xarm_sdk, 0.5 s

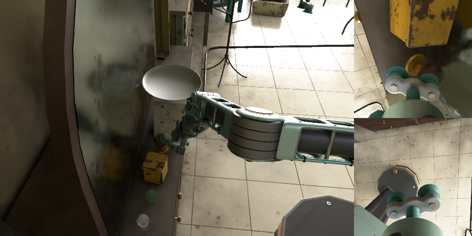R 526 -7 470, -2 16 -99, 80 -59 -11, 40. L 616 488 90, 47 21 -86, 78 36 52, 0. Camera 76 902 858, 56 -46 -69, -63 -77 0
right.set_servo_cartesian([526.4, -6.6, 470.0, -173.5, -6.5, 53.1])
right.set_gripper_position(850)
left.set_servo_cartesian([616.5, 488.0, 90.0, 149.0, 0.2, 114.4])
left.set_gripper_position(0)

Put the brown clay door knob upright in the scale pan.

right.set_servo_cartesian([526.1, -6.8, 470.1, -173.5, -6.5, 53.1])
left.set_servo_cartesian([613.7, 491.3, 209.2, 149.9, 0.1, 112.4])
